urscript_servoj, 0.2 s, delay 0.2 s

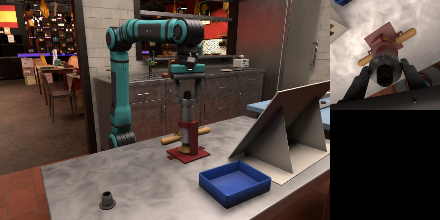R joints 2 0 94 0 85 -159, 662 -26 207, 0 0 -100, -40 -92 0, 59. Base. Camera 1229 -555 380, -77 58 -26, 61 79 -1
servoj([0.0430, 0.0051, 1.6493, 0.0005, 1.4815, -2.7713])
rq_move(117)
set_base([0.000, 0.000, 0.0000])

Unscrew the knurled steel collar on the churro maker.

servoj([0.0419, 0.0059, 1.6471, 0.0008, 1.4841, -2.7877])
rq_move(82)
